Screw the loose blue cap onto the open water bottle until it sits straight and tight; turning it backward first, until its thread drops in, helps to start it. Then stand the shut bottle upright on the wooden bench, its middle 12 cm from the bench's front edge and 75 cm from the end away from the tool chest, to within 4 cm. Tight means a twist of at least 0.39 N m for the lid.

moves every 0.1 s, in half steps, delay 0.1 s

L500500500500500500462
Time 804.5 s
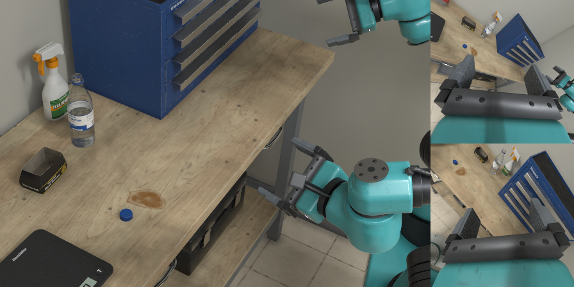C540 R576694586408539504476437574094 L541697464434516574554442561094

R494504499500502500500 L496504505498502499500
R485508499498504499500 L489510510495504497500
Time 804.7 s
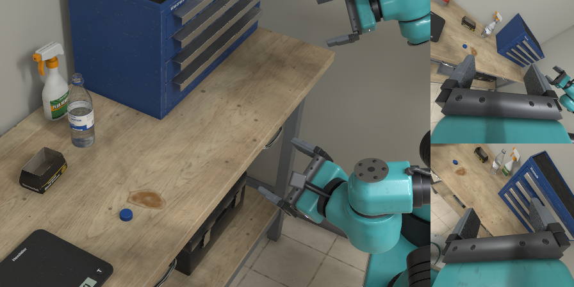C540 R576695586408539504476437574094 L541697465435517574554442561088

R467520495497508496500 L477524520489508495500
R448532493495514496500 L465538532481514493500
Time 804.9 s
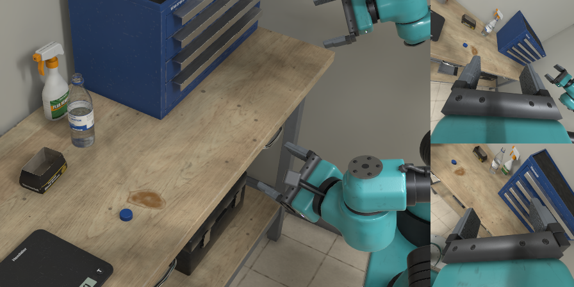C540 R572697586409540506478438575094 L538700467437521575555444562065

R430544493494520495500 L449550542473520492500
R420548491491522496500 L444554548469522490500
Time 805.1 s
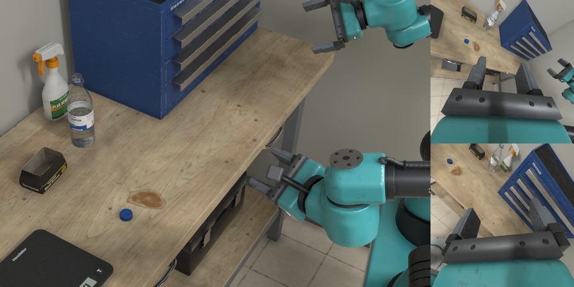C540 R567700585410542511481439577094 L534704470442528577557447562056

R410554488492522498500 L437562552468524489500
R415552488493522501500 L442560552469524492500
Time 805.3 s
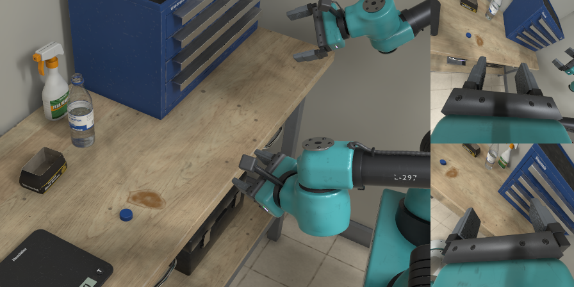C540 R557706584412544517487442581094 L528710476450539577560452563056

R412552489493522501500 L438562550466524493500
R415552488494522504500 L441560549466524493500
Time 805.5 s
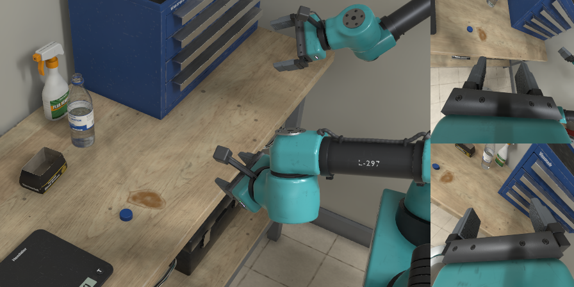C540 R548712583414544524494444583094 L521717481459551576565458563056

R412552489495522506500 L438560550467524495500
R415552488494520508500 L439560548466522497500
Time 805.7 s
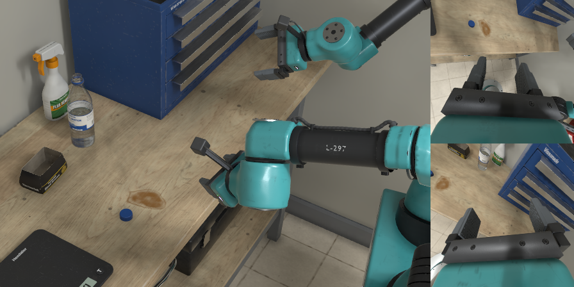C540 R538718582415544530502446584094 L514724487468561572570464562056

R412552489493520510500 L436562549466522497500
R412550489494518513500 L439560548465524499500
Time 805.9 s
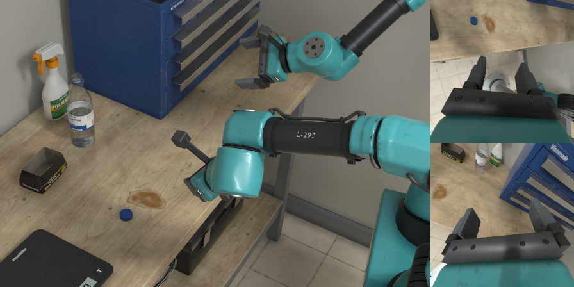C540 R526725580417541537513449585094 L505732494477573564576472559056

R413550487495516515500 L438560546466524501500
R413552487493516514500 L438562546466524501500
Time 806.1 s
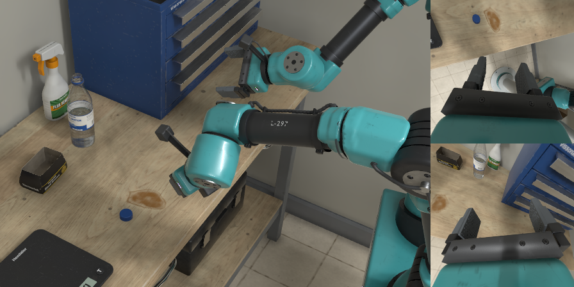C540 R516731579417537542521452585094 L498739499483581556582480554056

R413552487494514517500 L441566545466524501500
R411552486493512519500 L441566545467524504500
